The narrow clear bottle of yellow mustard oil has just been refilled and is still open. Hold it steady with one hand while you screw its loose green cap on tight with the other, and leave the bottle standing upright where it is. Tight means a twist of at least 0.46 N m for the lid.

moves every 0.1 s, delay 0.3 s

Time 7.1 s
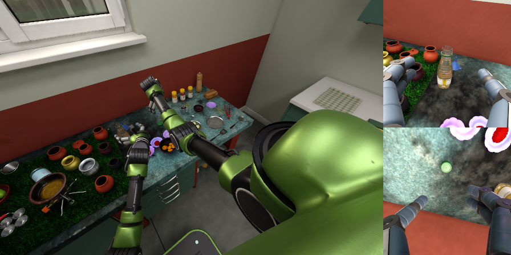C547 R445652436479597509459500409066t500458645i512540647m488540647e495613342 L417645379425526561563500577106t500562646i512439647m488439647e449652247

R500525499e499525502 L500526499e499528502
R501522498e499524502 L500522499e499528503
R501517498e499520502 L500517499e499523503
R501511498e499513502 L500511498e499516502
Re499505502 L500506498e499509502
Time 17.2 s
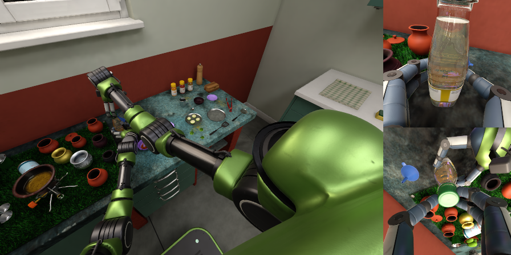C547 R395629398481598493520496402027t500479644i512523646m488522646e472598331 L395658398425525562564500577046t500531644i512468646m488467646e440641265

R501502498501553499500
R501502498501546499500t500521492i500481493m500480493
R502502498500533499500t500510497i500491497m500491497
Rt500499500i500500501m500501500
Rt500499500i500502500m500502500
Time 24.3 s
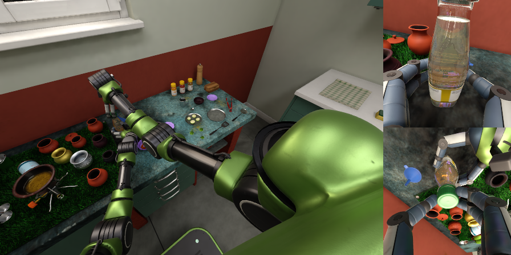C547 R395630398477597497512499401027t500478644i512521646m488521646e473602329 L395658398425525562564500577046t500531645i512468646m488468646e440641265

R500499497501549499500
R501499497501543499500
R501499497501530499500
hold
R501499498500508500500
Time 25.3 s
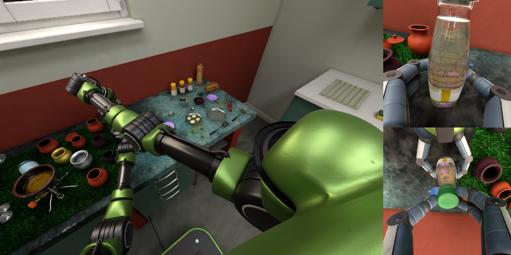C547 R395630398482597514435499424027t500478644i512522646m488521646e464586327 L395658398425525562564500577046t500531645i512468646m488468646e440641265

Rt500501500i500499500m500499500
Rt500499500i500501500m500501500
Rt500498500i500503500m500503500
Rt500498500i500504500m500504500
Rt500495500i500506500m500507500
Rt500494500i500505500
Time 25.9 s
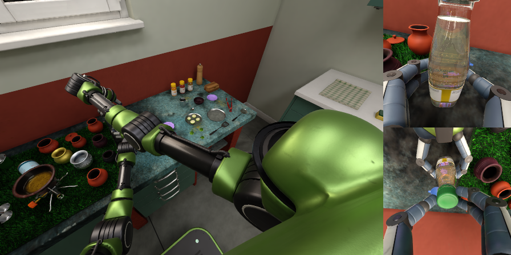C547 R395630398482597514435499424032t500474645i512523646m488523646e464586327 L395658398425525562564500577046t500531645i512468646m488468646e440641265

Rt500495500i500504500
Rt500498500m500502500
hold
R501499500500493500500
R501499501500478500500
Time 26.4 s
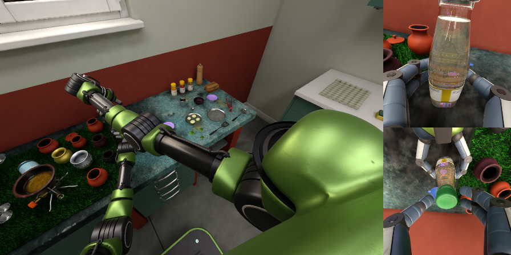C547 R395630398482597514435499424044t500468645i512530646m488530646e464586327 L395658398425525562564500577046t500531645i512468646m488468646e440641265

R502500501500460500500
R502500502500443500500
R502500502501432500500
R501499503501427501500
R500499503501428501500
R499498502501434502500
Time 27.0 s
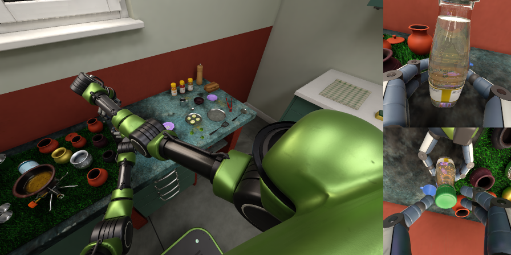C547 R395630398478598505473498404045t500468645i512530646m488530646e470599328 L395658398425525562564500577046t500531645i512468646m488468646e440641265

R499498502501448502500t500507500i500493500m500493500
R500498501501467502500t500511500i500489500m500488500
Rt500511500i500489500
Rt500504499i500497499m500497499
R500500499t500513495i500492497m500493497
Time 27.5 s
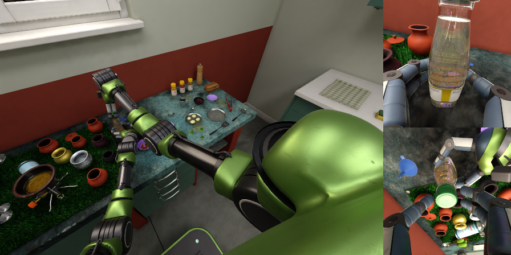C547 R395629398482598487557499418038t500472645i512527646m488527647e476599334 L395658398425525562564500577046t500531645i512468646m488468646e440641265

Rt500522490i500484494m500485494
R501500499500506500500t500524490i500482494m500483494
R501499498500519500500t500524490i500480493m500481493
R502499498500531500500t500522491i500481494m500483494
R501499498500540500500t500518494i500485496m500487496
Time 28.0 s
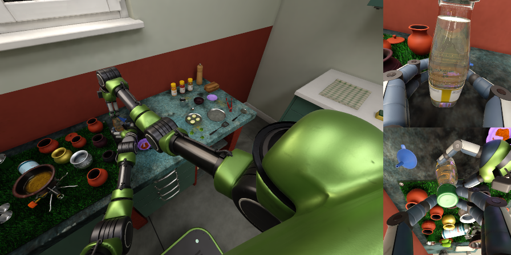C547 R395629398482597486564500423027t500477644i512522646m488521646e476599335 L395658398425525562564500577046t500531645i512468646m488468646e440641265

R501499498500540500500t500520493i500483495m500485495
R501499498500533500500t500523491i500481494m500483494
R501499499500525500500t500524490i500480493m500482494
R501499499500519500500
R501499499500517500500
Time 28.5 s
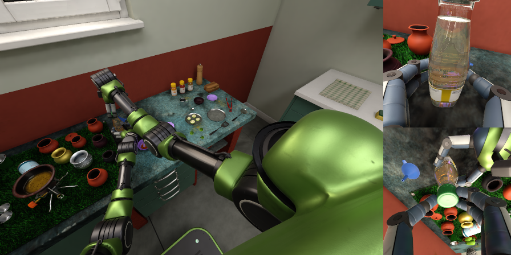C547 R395629398478597494527500404027t500477644i512522646m488521646e474603330 L395658398425525562564500577046t500531645i512468646m488468646e440641265

R500499498500516500500i500481493m500482493
R500499498500517500500
R500499498500517500500
R501499499500517500500
R501499498500516500500
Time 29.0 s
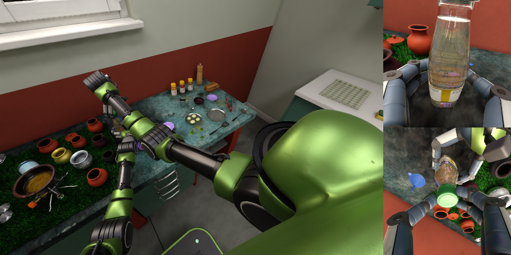C547 R395629398477597499501499400027t500477644i512521646m488520646e472602328 L395658398426525562564500577046t500531645i512468646m488468646e440641265

R501499498500515500500
R500499498500512500500
R500499499500510500500
R500499499500508500500
R501499499500507500500
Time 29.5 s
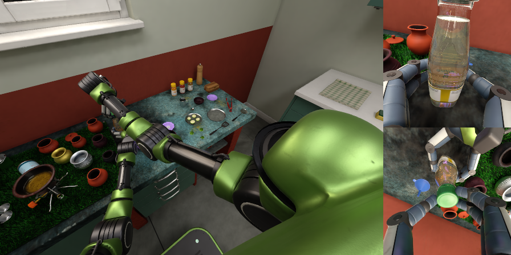C547 R396629398477597504481499402027t500477644i512521646m488520646e470600327 L395658398426525563564500576046t500531645i512468646m488468646e440641265

R501499499500499500500 L500499499500500500500
hold
hold
L500500499
hold
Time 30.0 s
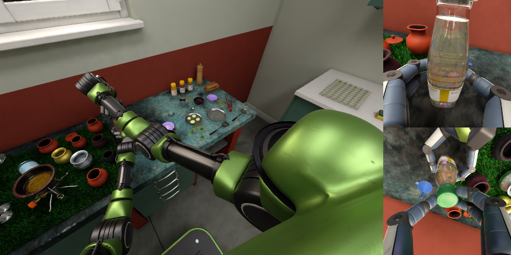C547 R396629398478597505476499403027t500477644i512521646m488520646e470599327 L396658398427525563565500576046t500531644i512468646m488467646e440641264

Rt500518494i500487496m500487496 Lt500484496i500516496m500516496
Rt500505499i500496499m500496499 Lt500495499i500505499m500505499
Rt500499500i500501500m500501500 Lt500501500i500499500m500499500
Rt500498500i500502500m500502500 Lt500502500i500498500m500498500
Rt500497500i500503500m500503500 Lt500503500i500498500m500498500
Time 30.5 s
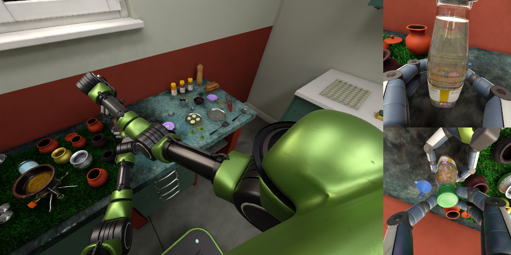C547 R396629398478597504478499402027t500477645i512521646m488521646e470600327 L396658398427525564566500576047t500531644i512468646m488467646e440641264

Rt500496500i500505500m500505500 Lt500504500i500497500m500497500
Rt500488500i500513500m500512500 Lt500514501i500488500m500488500
Rt500490500i500511500m500511500 Lt500518501i500486500m500486500
Rt500494500 Lt500513500
Li500494500
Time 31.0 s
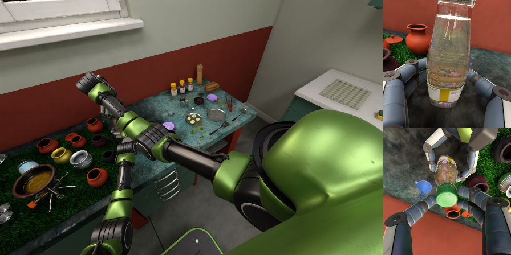C547 R396629398478597505477499403037t500471645i512526646m488525646e470599327 L396658398426525563565500576057t500536645i512463646m488463647e440641264

R501500499 Lt500501500
hold
R501499499t500499500m500501500 L501498499t500501500i500498500m500499500
R501496499 L503497497t500501500
R501492499t500498501i500502501m500502501 L507495494t500503500i500497500m500497500
R502485498 L515491487m500497500
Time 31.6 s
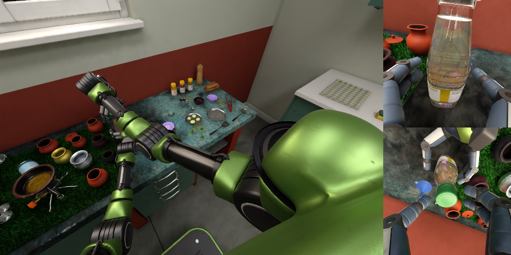C547 R396629398478597505477499403055t500464645i512535646m488535646e470599327 L396658398426525563565500576085t500552645i512450647m488450647e441641264

R503477497t500499500m500502500 L523485481t500503500i500497500m500496500
R506467494 L532479473
R508460492 L538475468t500502500i500498500
R511458490 L540474465
R511460489 L539474466i500499500m500499500
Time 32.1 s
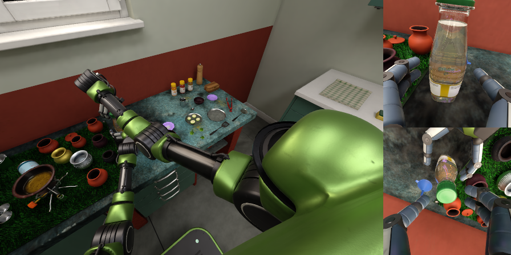C547 R396625397478597505477499403059t500462646i512538647m488537647e470598327 L400655394426525563565500576091t500555645i512447647m488446647e443645259

R510469490 L532479472
R508478493 L523485479
R505488495 L513491488
hold
hold
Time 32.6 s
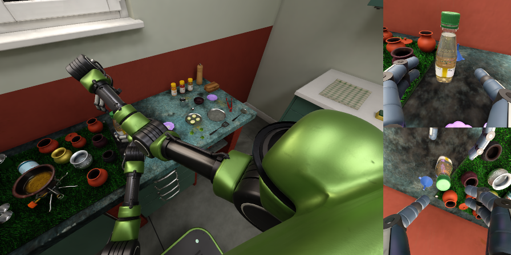C547 R399610394477597505477500403059t500462645i512538647m488538647e469596328 L414646382426525563565500576094t500556645i512445647m488445647e448651249

R501498499
hold
hold
hold
hold
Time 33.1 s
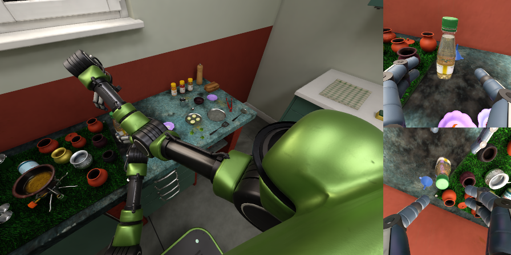C547 R400608393478597505477499403059t500462645i512538647m488538647e469596327 L417645380426525563565500576094t500556645i512445647m488445647e449651248

hold
hold
hold
hold
hold
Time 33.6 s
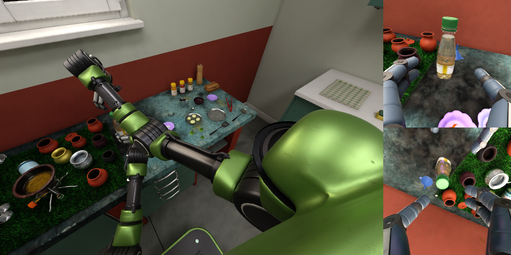C547 R400608394478597505477499403059t500462645i512538647m488538647e469596328 L417645380426525563565500576094t500556645i512445647m488445647e449651248

hold
hold
hold
hold
hold
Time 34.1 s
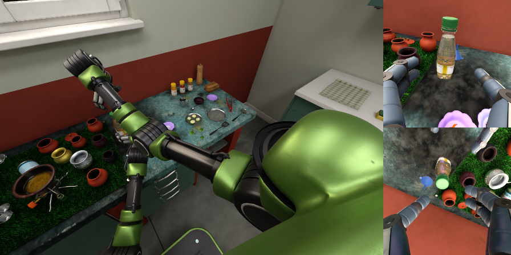C547 R400608394478597505477499403059t500462645i512538647m488538647e469596328 L417645380426525563565500576094t500556645i512445647m488445647e449651248

done
